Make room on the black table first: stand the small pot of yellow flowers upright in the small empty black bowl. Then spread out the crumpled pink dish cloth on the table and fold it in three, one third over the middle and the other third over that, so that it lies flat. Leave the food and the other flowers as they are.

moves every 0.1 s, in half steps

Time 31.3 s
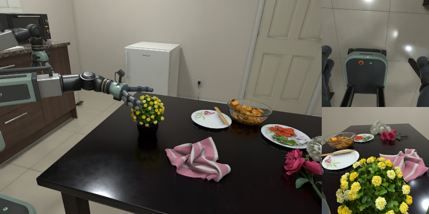C525 R490577438596518481481500402126t500412637i512587639m488587638e409567438 L342589529500600500596500472126t500575645i512426647m488426647e326535511

R500454502e500458500 L500456500e502456498
R498452502e498456500 L500454500e502454498
R498450502e498454500 L498452500e500454500
R498454500e498456500 L498456500e500456500
R498450500e500452500 L498452500e500452500
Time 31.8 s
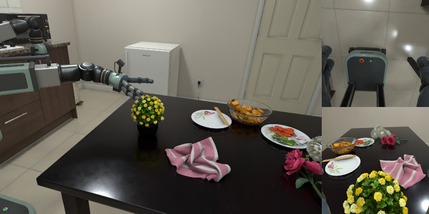C525 R490568438596518481481500402126t500412637i512587639m488587638e409558438 L342580529500600500596500472126t500575645i512426647m488426647e326526511

R498448500e500450500 L500448502e500448502
R498452500e500454500 L500452502e502452502
R500466500e500466500 L498466502e500466500
L498482500
hold
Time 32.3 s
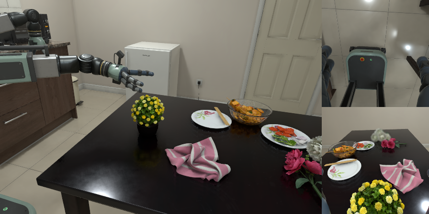C525 R490561438596518481481500402126t500412637i512587639m488587638e409549438 L342572529500600500596500472126t500575645i512426647m488426647e326517511

hold
R502496490501500506500t500503502i500499501m500497502
R509496477503498513500t500512507i500490506m500489507
R516498460505496524500t500513508i500489507m500488508
R523500450506496530500t500511506i500489507m500488506
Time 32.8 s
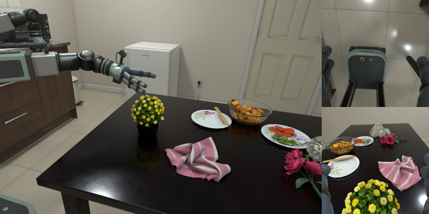C525 R492561433595527483482500402126t500422644i512578644m488578645e410546435 L342572529500600500596500472126t500575645i512426647m488426647e326517511

R529500439509496537500t500509503i500490504m500487503
R533502431510494541500t500507501i500489502m500487501
R536504426511494545500t500505500i500488501m500488500
R536506426511492547500t500504500i500489500m500489500
R537510432513492548500t500508500i500489500m500489500
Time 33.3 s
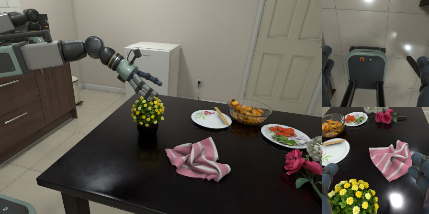C525 R499563418582556489485502401111t500432646i512561647m488559647e423534421 L342572529500600500596500472126t500575645i512426647m488426647e326517511

R537518440513492548500t500509500i500490500m500488500
R535526450511496547500t500509500i500489500m500489500
R535536458506498548500t500508500i500489500m500489500
R535546468504498548500t500508500i500489500m500488500
R536556475504500550500t500508500i500489500m500488500
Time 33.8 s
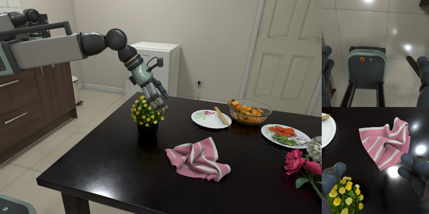C525 R506572409558581495487504401080t500446646i512545647m488542647e443526409 L342572529500600500596500472126t500575645i512426647m488426647e326517511

R535564481504500550500t500509500i500489500m500488500
R536566485504500548500t500509500i500489500m500488500
R535568487503500544500t500510500i500488500m500488500
R535568487505500536500t500509500i500488500m500488500
R533566488504500519500t500509499i500487499m500487499
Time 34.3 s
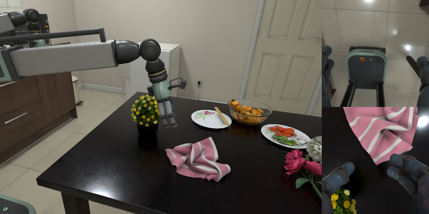C525 R513587405530595498486503401050t500459646i512528647m488524647e468530405 L342572529500600500596500472126t500575645i512426647m488426647e326517511

R530564486505500505500t500511499i500487499m500487499
R523562488505500495500t500512500i500487500m500489500
R516562491504498493500t500512500i500488500m500496500
R511564496t500512500i500495500m500496500
R505568497501500496500t500513500i500495500
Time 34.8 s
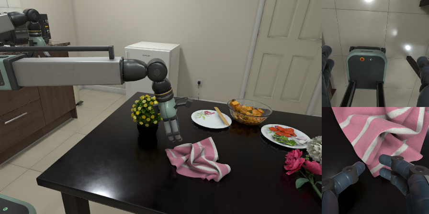C525 R518601403531595501487506401019t500477646i512513647m488513646e473542402 L342572529500600500596500472126t500575645i512426647m488426647e326517511

R502560498t500512500
R498550500t500502499i500496499m500498499
R498530502t500504498i500494498m500495499
Rt500502499i500499499m500499500
Rt500508498i500497499m500497499
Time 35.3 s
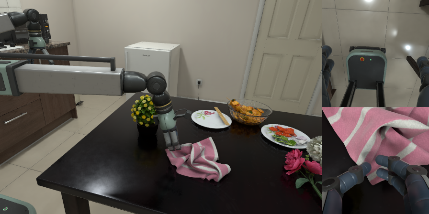C525 R518610403532595501486506401006t500486644i512508646m488509646e473551401 L342572529500600500596500472126t500575645i512426647m488426647e326517511

Rt500511497i500494498m500495498
Rt500511496i500493497m500493497
Rt500498502i500504501m500503501
R498498500
R498502500t500494503
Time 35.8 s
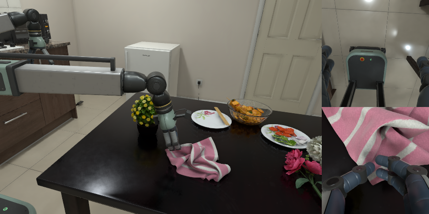C525 R518610403532595501486506401002t500490645i512509646m488509646e473551401 L342572529500600500596500472126t500575645i512426647m488426647e326517511

R496506499m500503501
R496510497
R496510497m500501501
R496510497
R496510499
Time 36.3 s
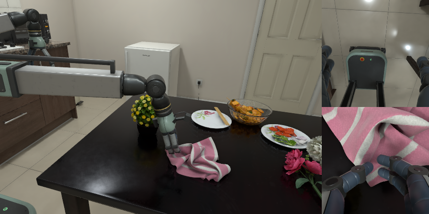C525 R518612403532595501486506401005t500488645i512510646m488511647e473553401 L342572529500600500596500472126t500575645i512426647m488426647e326517511

R496510499
R498510502
R498510502
R498510502
R498512500
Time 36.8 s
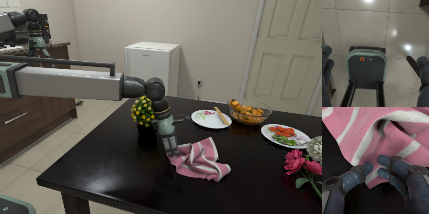C525 R517614403532595501486506401005t500488645i512510646m488510646e473555401 L342572529500600500596500472126t500575645i512426647m488426647e326517511

R500496502
hold
Rm500503501
Rm500502501
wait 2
R484500490498496508500
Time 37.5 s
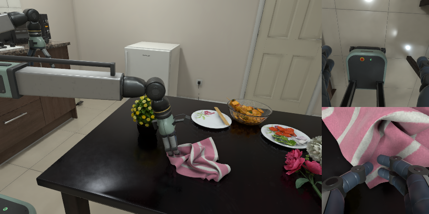C525 R517614403532595501486506401005t500488645i512510646m488511647e473555401 L342572529500600500596500472126t500575645i512426647m488426647e326517511

R467504483498492518500
R445504470496488528500m500502501
R432504463495484536500
R421504459496482540500
R417506456496480540500
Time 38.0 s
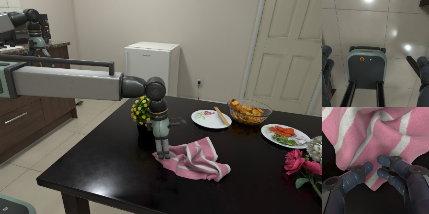C525 R507615397514599501494501400005t500488645i512510646m488509646e473553396 L342572529500600500596500472126t500575645i512426647m488426647e326517511

R413504456498480530500m500504502
R411504455498480518500
R408502459500480508500m500505502
R406502460500480502500
R406502462500478502500
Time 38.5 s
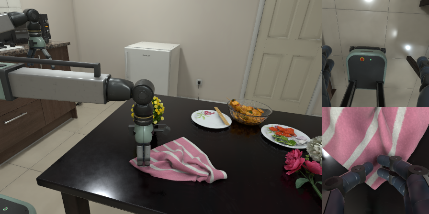C525 R488615388501600501509501400005t500488645i512510646m488510646e463553389 L342572529500600500596500472126t500575645i512426647m488426647e326517511

R405502466500478500500m500505502
R404502468500480502500
R402502472500480500500
R401502473500480502500
R401502477500480500500
